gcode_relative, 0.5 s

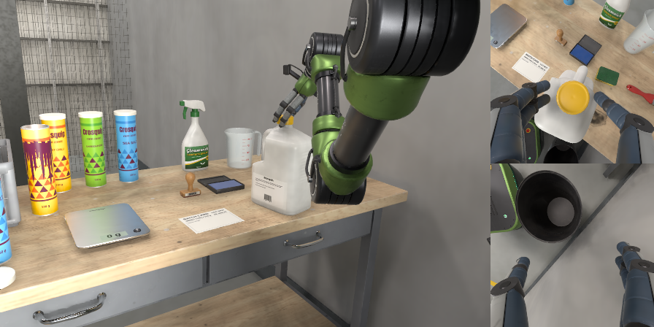R 600 -221 745, 0 0 -100, 100 0 0, 126, tips 0 -75 146, 12 74 147, -12 74 147. L 646 426 1147, 12 52 -85, 97 -23 0, 66, tips 0 42 146, 12 -41 147, -12 -41 147. Camera -436 300 1318, 94 21 -27, 22 -97 3

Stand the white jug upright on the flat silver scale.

T1 G91 G1 X0.2 Y-0.3 Z-0.2
T2 G91 G1 X2.1 Y-1.1 Z0.9 A0.1 B-0.3 C27.9 S65.9
